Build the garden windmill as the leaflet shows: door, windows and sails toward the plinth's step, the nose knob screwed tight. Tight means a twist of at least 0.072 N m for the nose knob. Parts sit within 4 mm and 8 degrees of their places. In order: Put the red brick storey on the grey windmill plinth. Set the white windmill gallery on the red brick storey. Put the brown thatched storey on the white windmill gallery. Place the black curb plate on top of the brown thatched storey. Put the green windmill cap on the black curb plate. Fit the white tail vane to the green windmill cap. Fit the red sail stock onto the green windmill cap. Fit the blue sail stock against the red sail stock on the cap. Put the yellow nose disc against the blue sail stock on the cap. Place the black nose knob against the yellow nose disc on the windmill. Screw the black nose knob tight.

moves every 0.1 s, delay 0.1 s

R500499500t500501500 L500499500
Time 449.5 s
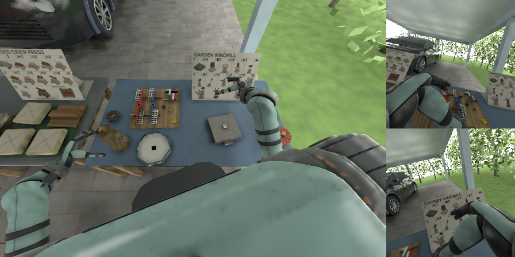C562 R535602358427554543551501586081t513490603i518589604m503590605e580621263 L415615295575548547545515412081t513510603i518411604m503411605e415612187 E480560

R502500499499501500500t500506501i500494501m500494500
R505501497498502500500t500511501i500489501m500488500
R511503494496504499500t500515501i500488501m500488500
R519506491493508498500t500512500i500489500m500488500
R525509489490511497500t500504500i500498500m500499500
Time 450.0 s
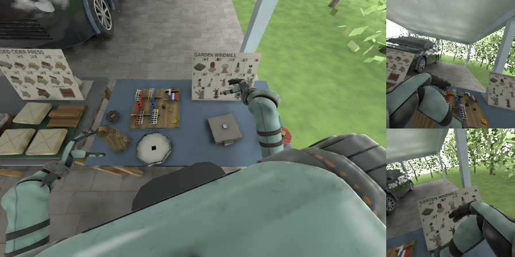C562 R539604357430556544556505583063t513502605i518578606m503578605e580621261 L415615296575548547545515412081t513510603i518411604m503411605e415612187 E480560

R529511487488512496500t500513500i500491500m500495500
R531513486488513496500t500501500i500497500
R530514485489514496500t500510500i500495500
R529514485489515496500t500496500i500501500e502499491
R530514485489515497500t500497500e509497493
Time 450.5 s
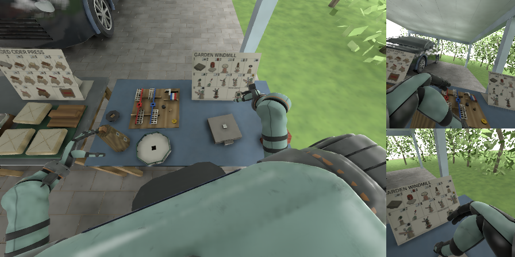C562 R555612350445570546575516564047t513511605i518570606m503572605e578622256 L415615296575548547545515412081t513510603i518411604m503411605e415612187 E480560

R530513485490516497500e503499493
R530513486490516496500e499500494
R530513487491516496500e505498496
R530513488492516496500e503499497
R531513488492517496500e497501497
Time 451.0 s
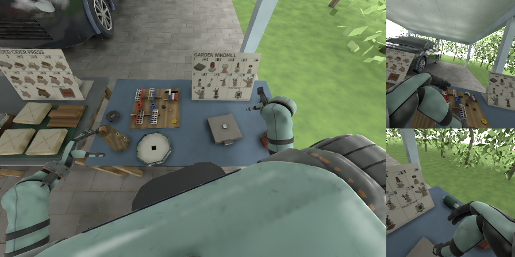C562 R573620343464581546591520536052t513508605i518571606m503572605e581620252 L415615296575548547545515412081t513510603i518411604m503411605e415611187 E480560

R531513488492517496500e499499496
R531514487493517496500e503498495
R530514486494517496500e501499495
R529513486495517496500e496501496
R529513486495518496500e493502497
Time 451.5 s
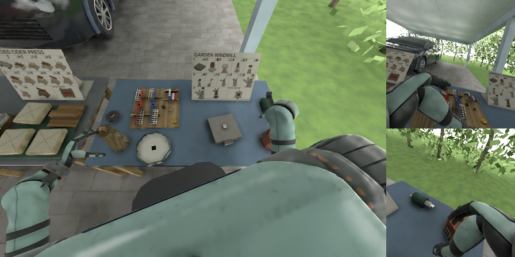C562 R590629336484588544599517502052t513507605i518571606m503572605e582620249 L415615296575548547545515412081t513510603i518411604m503411605e415612187 E480560

R530514486496518495500
R530515487496518495500
R530515487497518495500
R529514487498518495500
R528512488499516495500e500500501
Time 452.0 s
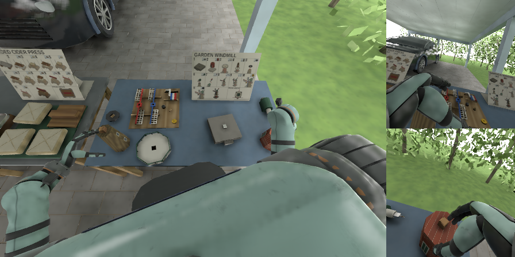C562 R608638329506592540594508468052t513507605i518571606m503572605e579621248 L415615296575548547545515412081t513510603i518411604m503411605e415612187 E480560

R525510489499514496500e499501502
R519507491499511497500e496502504
R511505495500507498500
R505502498500504499500
hold
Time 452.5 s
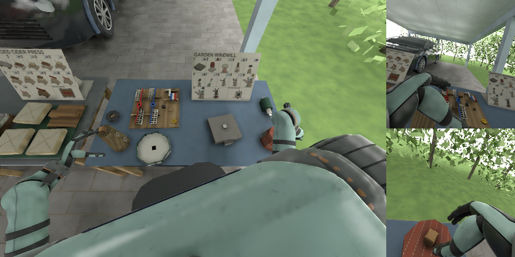C562 R620643324519591536586502449052t513507605i518571606m503572605e578621248 L415615296575548547545515412081t513510603i518411604m503411605e415612187 E480560

R501499500
hold
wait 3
R500498500
hold
hold
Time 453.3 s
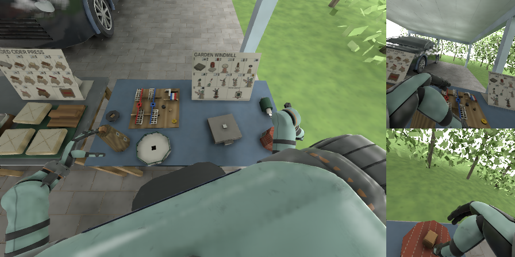C562 R620642324519591535585502448052t513507605i518571606m503572605e578621249 L415615296575548547545515412081t513510603i518411604m503411605e415612187 E480560

hold
R500501501
R501504502
R502509504
R502514507500500499500
R502517509
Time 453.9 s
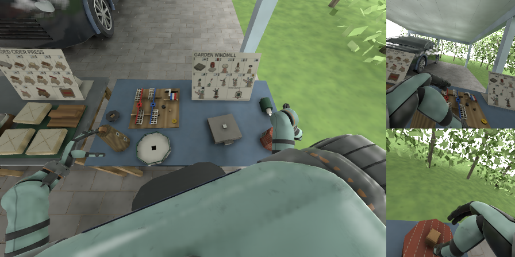C562 R620645325519591535585502448052t513507605i518571606m503572605e578621249 L415615296575548547545515412081t513510603i518411604m503411605e415612187 E480560

R503518509e508498504
R503515508e508498504
R503511505e506498503
R502507503
R500503501
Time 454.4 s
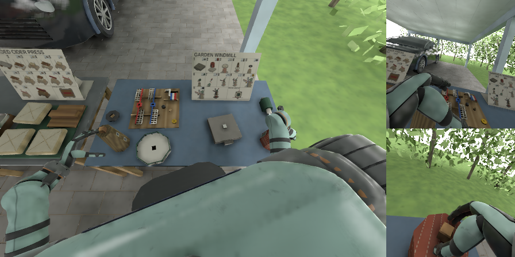C562 R622655330520591535585501448052t513507605i518571606m503572605e581620252 L415615296575548547545515412081t513510603i518411604m503411605e415612187 E480560

R500501500
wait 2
Rt500502500i500498500m500497500
Rt500504500i500496500m500495500
hold
Rt500504500i500496500m500495500
